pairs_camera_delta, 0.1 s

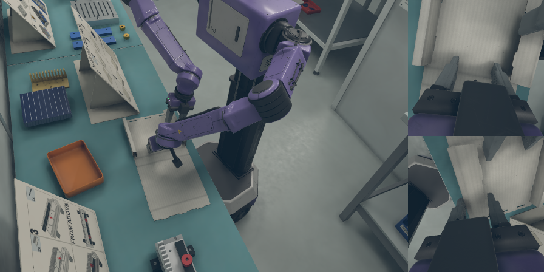R -114 -58 1261, -31 69 66, -88 6 -47, 44. L -165 39 1212, -29 21 94, 91 -24 33, 66. Base. Camera 1820, 10 -65 -75

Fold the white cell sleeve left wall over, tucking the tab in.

R: position x=+1 y=+3 z=+2 rotation rx=-0.1 ry=-0.4 rz=+0.8 grip=-1 | L: position x=-1 y=+7 z=+6 rotation rx=-0.1 ry=+0.1 rz=-0.1 grip=+1 | base forward=+0 left=+0 turn_left=+0.0
